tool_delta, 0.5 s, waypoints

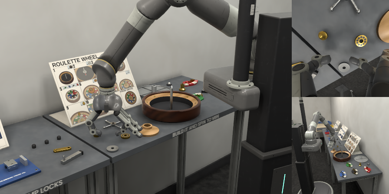R -147 663 1364, 0 100 0, 100 0 2, 51, tips 0 -39 160, 30 123 158, 0 36 162, -30 123 158. Base. Camera 701, 0 35 94, 100 0 0

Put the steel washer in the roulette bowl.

R440519500500500471501t500500499i500502499m500500500r500502499 B500500500
